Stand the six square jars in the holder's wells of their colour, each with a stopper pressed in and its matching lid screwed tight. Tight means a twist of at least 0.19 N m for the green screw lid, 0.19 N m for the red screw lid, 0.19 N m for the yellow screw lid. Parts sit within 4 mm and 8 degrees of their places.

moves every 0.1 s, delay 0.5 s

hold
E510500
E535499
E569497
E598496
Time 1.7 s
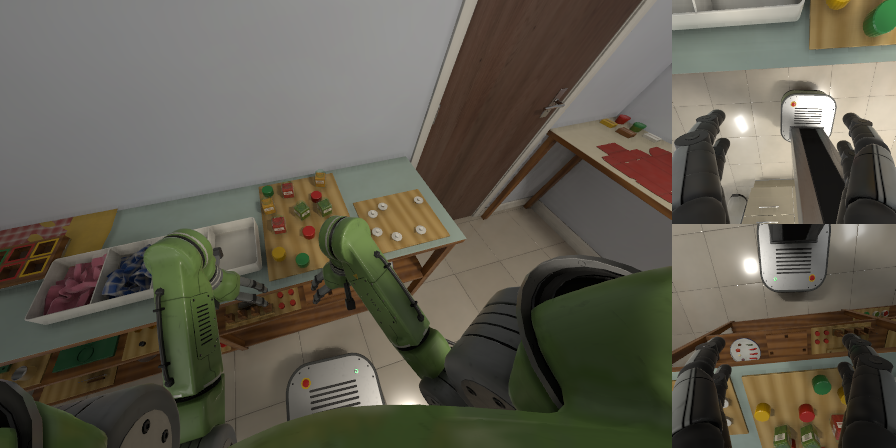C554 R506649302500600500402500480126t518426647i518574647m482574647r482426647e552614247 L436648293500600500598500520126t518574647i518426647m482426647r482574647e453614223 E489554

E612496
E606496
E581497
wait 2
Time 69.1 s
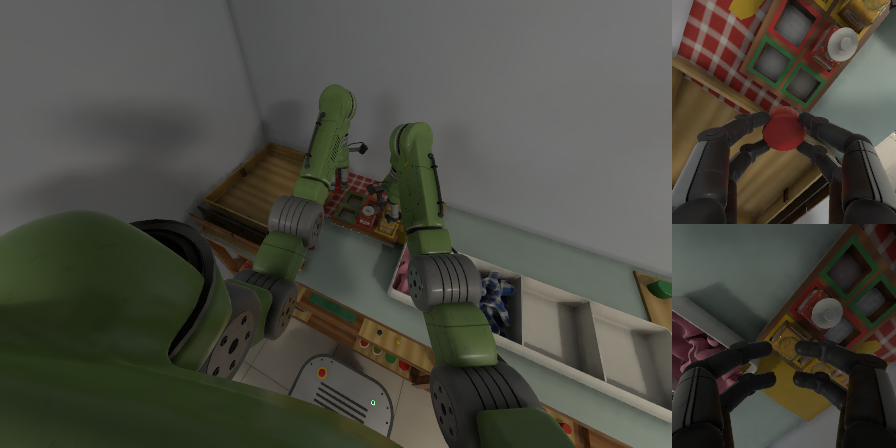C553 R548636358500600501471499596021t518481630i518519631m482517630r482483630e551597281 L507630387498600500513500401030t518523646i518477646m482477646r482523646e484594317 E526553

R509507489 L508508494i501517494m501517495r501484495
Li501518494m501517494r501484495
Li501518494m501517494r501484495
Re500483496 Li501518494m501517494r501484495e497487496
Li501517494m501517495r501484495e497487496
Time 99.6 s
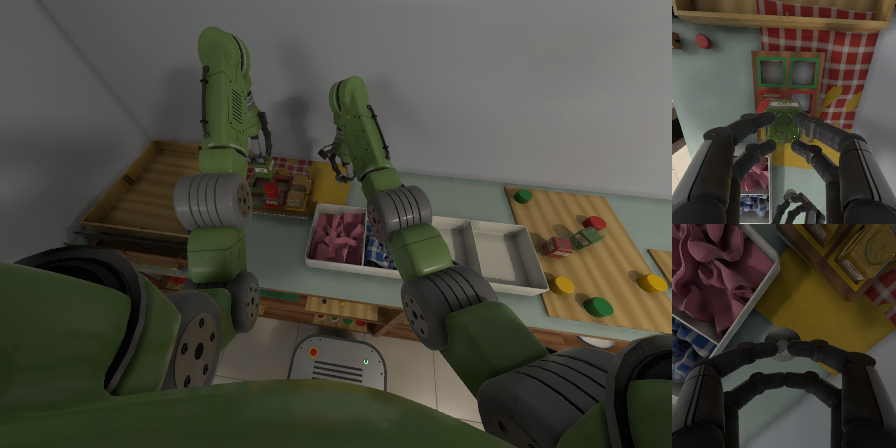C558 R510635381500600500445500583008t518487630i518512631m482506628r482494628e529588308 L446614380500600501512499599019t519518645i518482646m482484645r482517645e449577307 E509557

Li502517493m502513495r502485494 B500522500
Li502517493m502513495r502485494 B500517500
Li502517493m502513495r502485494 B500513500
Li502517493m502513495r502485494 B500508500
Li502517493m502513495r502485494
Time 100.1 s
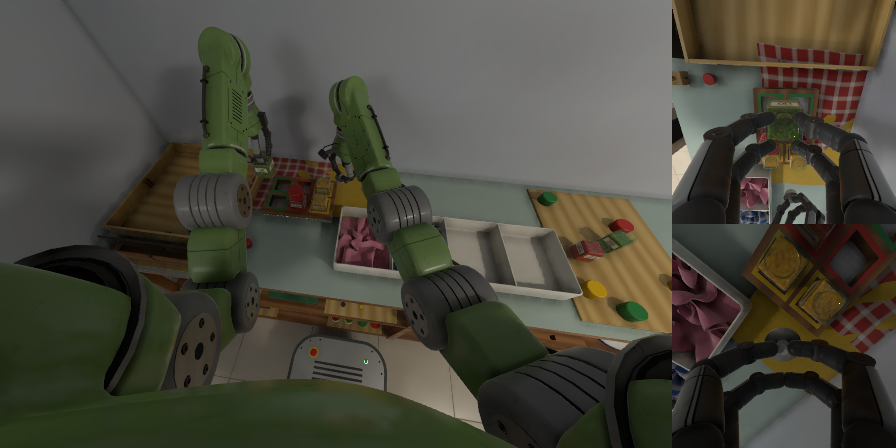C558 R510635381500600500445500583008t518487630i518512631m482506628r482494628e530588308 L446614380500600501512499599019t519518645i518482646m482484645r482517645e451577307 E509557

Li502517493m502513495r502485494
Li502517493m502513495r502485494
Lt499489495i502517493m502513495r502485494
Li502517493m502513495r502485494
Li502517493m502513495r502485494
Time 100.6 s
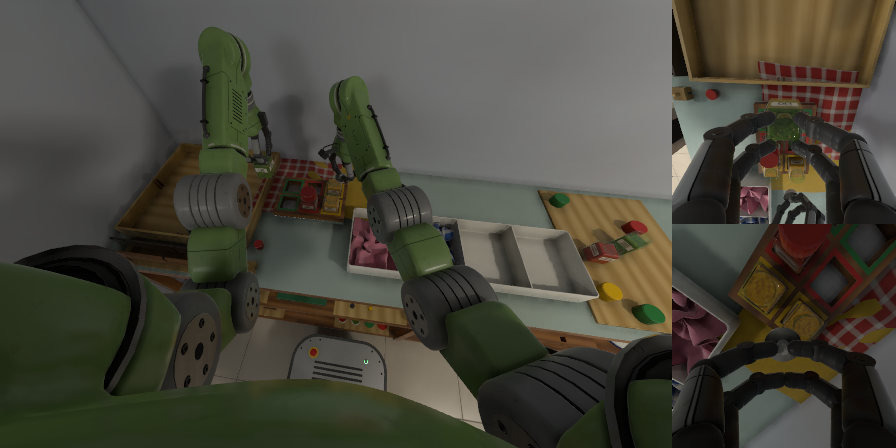C558 R510636381500600500445500583008t518487630i518512631m482506628r482494628e532588308 L446614380500600501512499599019t519518645i518482646m482484645r482517645e452577306 E509557

Li502517493m502513495r502485494
Li502517493m502513496r502485495
Li502517493m502513496r502485495
Li502517493m502513496r502486495
R500499498500501500500 Li502517493m502513495r502486494
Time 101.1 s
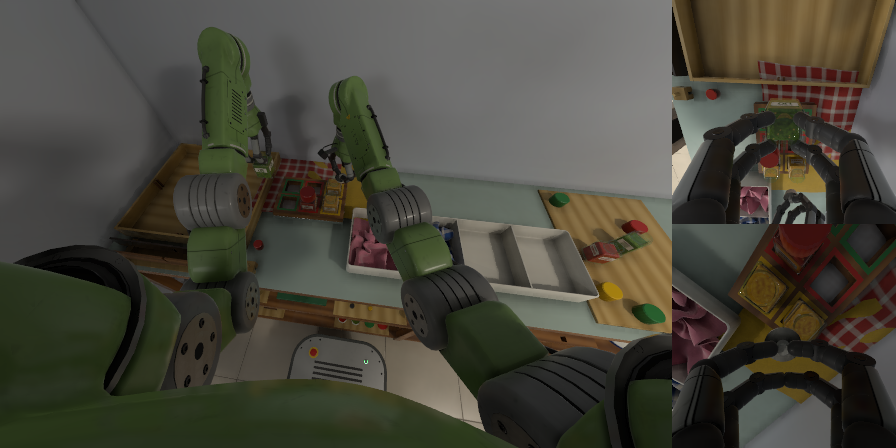C558 R509635381500600500445500583008t518487630i518512631m482506628r482494628e531588308 L446614380500600501512499599019t519518645i518482646m482484645r482517645e451577307 E509557

R496498502500507500500 Li502517493m502513495r502486494
R492497507500515500500 Li502517493m502513495r502486494
R490501508501517500500 Li502517493m502514495r502486494
R491507507501516501500 Li502517493m502514495r502486494
R496506503501510501500 Lt499489496i502517493m502514495r502486494
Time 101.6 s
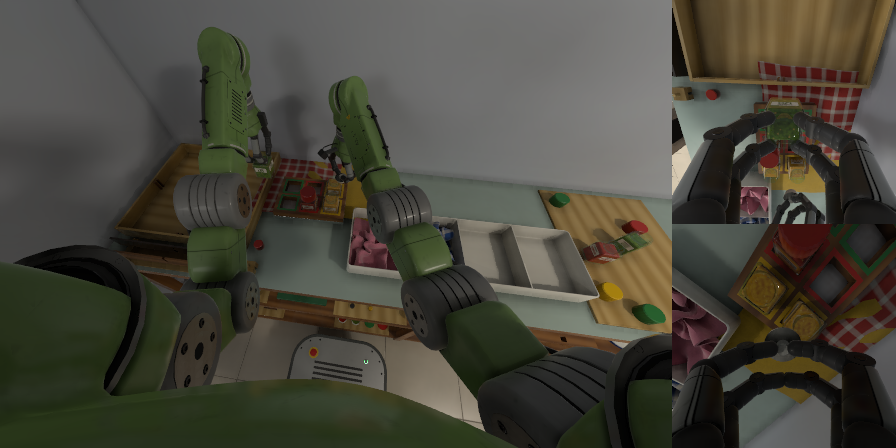C558 R509636381500600500445500583008t518487630i518512631m482506628r482494628e531588308 L446614380500600501512499599019t519517645i518482646m482483646r482516646e451577307 E509557

R500501500 Li502517493m502514495r502486495
R501499498 Li502517493m502514495r502486495
Li502517493m502514494r502486494
Li502517493m502513495r502485494
Li502517493m502513495r502485494
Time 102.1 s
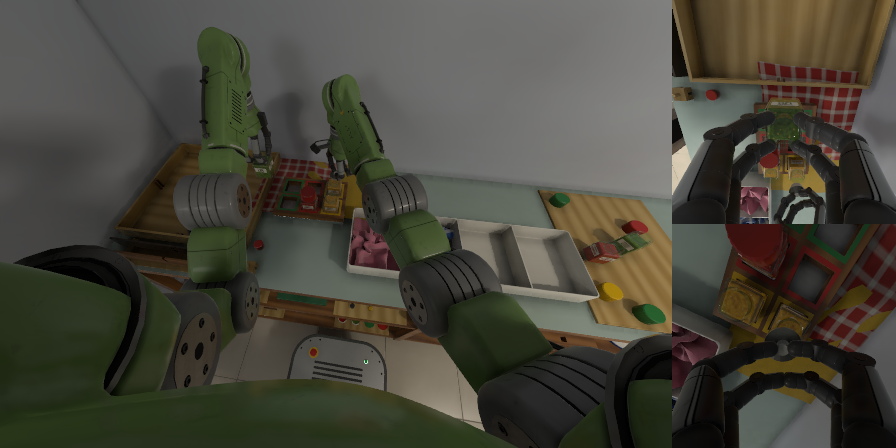C558 R505637385500600500467500594008t518487630i518512631m482506628r482494628e528583312 L446614380500600501512499599019t519517645i518482646m482483646r482516646e451577306 E509557

R502499497 Li502517493m502513495r502486494
R504499497 Li502517493m502513495r502486494
Li502517493m502513495r502486494
Li502517493m502513495r502486494
Li502517493m502513494r502486494
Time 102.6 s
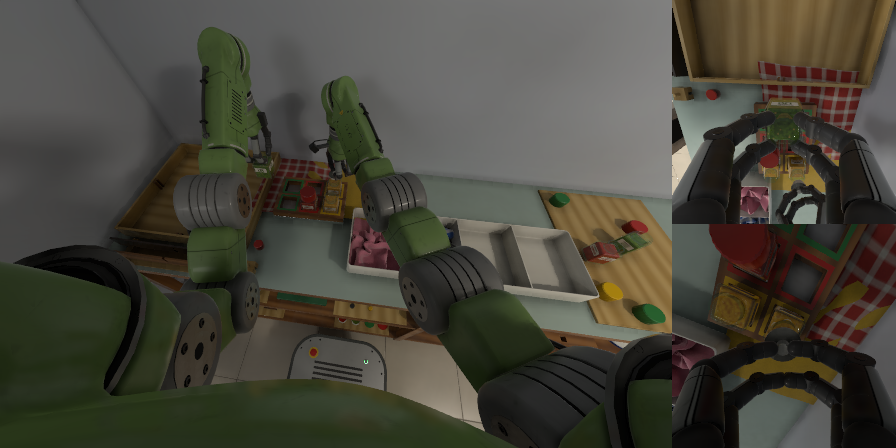C558 R505637386500600501468500595008t518487630i518512631m482506628r482494628e528583312 L446614380500600501512499599019t519518645i518482646m482484646r482516646e451577307 E509557

R501499497 Li502517493m502513494r502486494
L502499498i502517493m502513495r502486494
R500501498 L505504495i502517493m502513495r502486494
R499502498 L511510491i502517493m502513495r502486494
R499503498 L519520485i502517493m502513495r502486494
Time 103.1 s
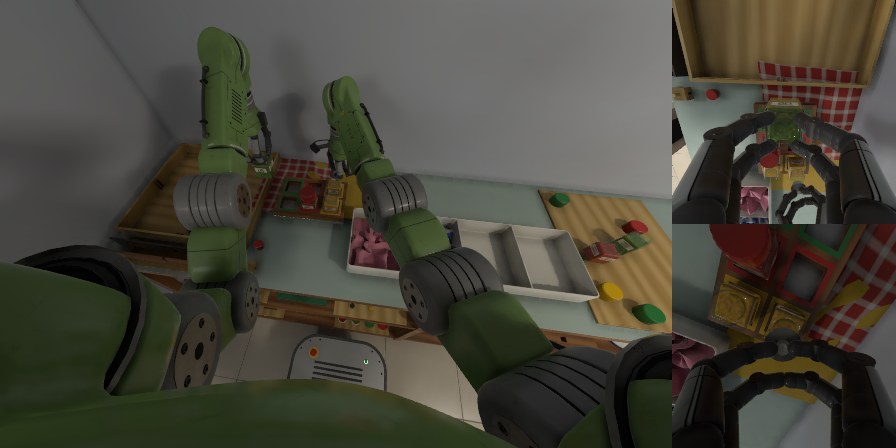C558 R505637386500600501468499595008t518487630i518512631m482506628r482494628e528584312 L446614380500600501512499599019t519518645i518482646m482484646r482516646e451577307 E509557

R499505498500500500500 L525529481i502517493m502513495r502486494
R500507498 L527534480i502517493m502513495r502486495
R501510497 L525533482i502517493m502513495r502486495
R501510497 L516525488i502517493m502513495r502486495
R501509497 L508516493i502517493m502513495r502486494
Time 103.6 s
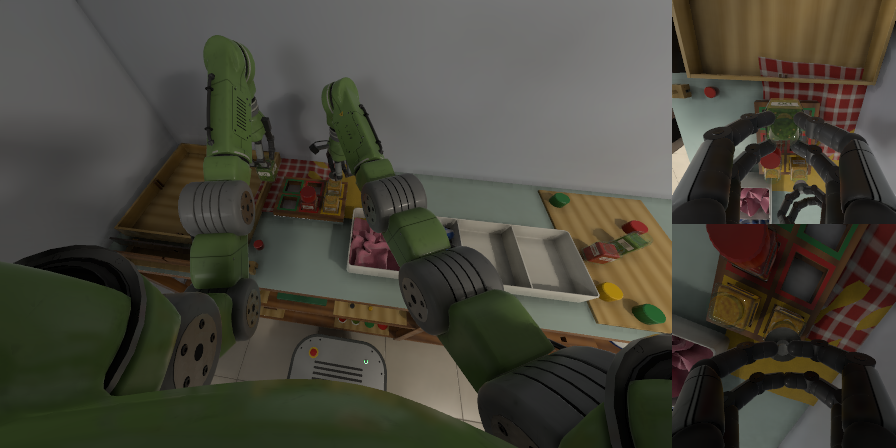C558 R505639386500600500468500595008t518487630i518512631m482506628r482494628e528584312 L450619377500600501512499599019t519518645i518482646m482484645r482516645e453582303 E509557

R501506498 L503507497i502517493m502513495r502486494
R501505497t500505498i500493497m500496498r500504498 Li502517493m502513495r502486494
R502503497t500501500i500498500m500499500r500501500 Li502517493m503513495r502486494
R502500497t500499501i500500501m500501500r500499500 L501499499i502517493m503513495r503486494
R501498497t500498501i500501501 Li502517493m503513495r503486495
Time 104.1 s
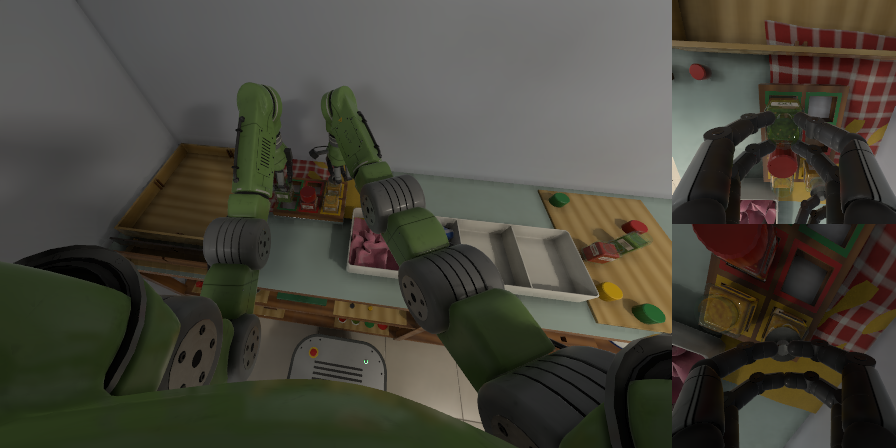C558 R504644386500600500468500595008t518487630i518512630m482506628r482494628e528585312 L460634370499600501512499599019t519518645i518483646m482484645r482517645e457596296 E509557

R502496497t500498500i500502500m500502500r500498500 Li502517493m503513495r503486495
R507492496t500497500i500502500m500503500r500497500 Li503517493m503513495r503486495
R514488495500500500500t500494499i500506499m500509500r500491500 Li503517493m503513495r503486494
R522481493t500497500i500506499m500509501r500491501 Li503517493m503513495r503486494
R527477493i500503499 Li503517493m503513495r503486494
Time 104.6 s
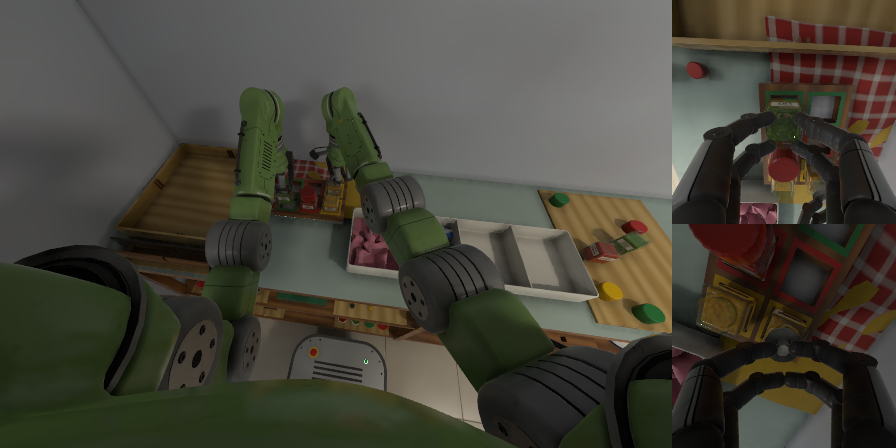C558 R504644386500600500468500595011t518486630i518513631m482507629r482493629e528585312 L460635370500600501512499599019t519518645i518482646m482484645r482516645e457596296 E509557

R523481494i500501500m500504501r500496501 Li503517493m503513495r503486494
R516488495m500502501r500498501 Li503517493m503513495r503486495
R507494497 Li503517493m503513495r503486495
Rm500501501 Li503517493m503513495r503486495
Li503517493m503513495r503486494
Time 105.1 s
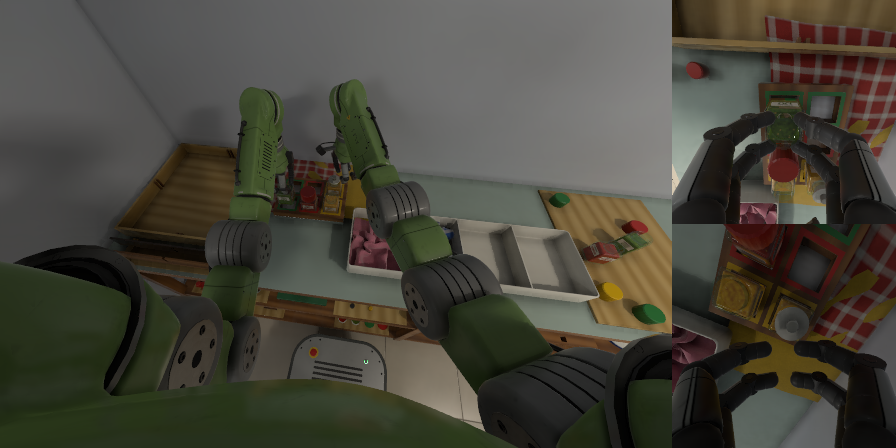C558 R512636384500600501468499595022t518481630i518519630m482516629r482484629e532588310 L460635370500600501512499599019t519518645i518482646m482484645r482516645e457596296 E509557

Li503517493m503513495r503486494
R504498497 L501499498i503517493m503513495r503486494
R511498494500499500500 L501503499500499500500i503517493m503513495r503486494
R521499490500498500500 L501508499i503517493m503513495r503486495
R534499485500497500500 L501513499i503517493m503513495r503486495
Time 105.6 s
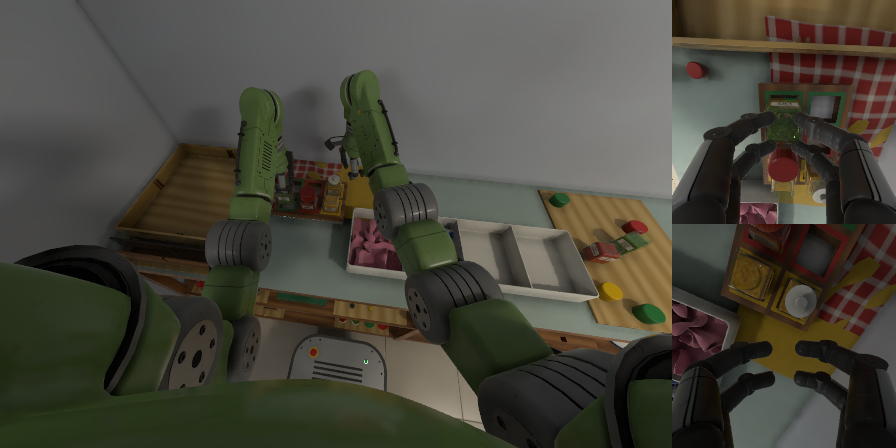C558 R516633384500600500468500595022t518481630i518519630m482518631r482482630e534588310 L460635370500600501512499599019t519518645i518483646m482484645r482517645e457596296 E509557

R545498481500496500500 L501515498i503517493m503513495r503486495
R552498478499495500500 L502514498i503517493m503513495r503486494
R555498476499494500500 L501510498t499492497i502512495m502509497r502490496
R556498476499494500500 Lt500498499i501504499m501503499r501497499
R556498477499495499500e526484477 Lt500501500i500499500m500499500r500501500e501493501
